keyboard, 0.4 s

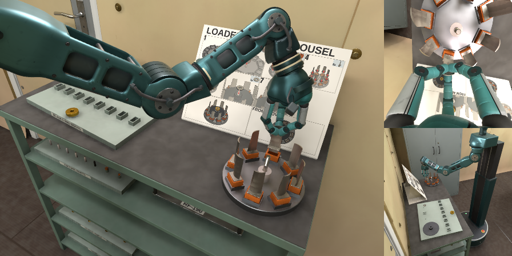R 227 402 548, 4 100 3, -73 1 68, 1, tips 0 -6 150, 7 4 150, -10 6 153. Base. Camera 523, 2 59 80, 100 -4 0

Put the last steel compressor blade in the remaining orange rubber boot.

> d2 f10 s1 i2 q1 z14 thumb 0 -1 0 index 1 1 1 middle 1 0 -1
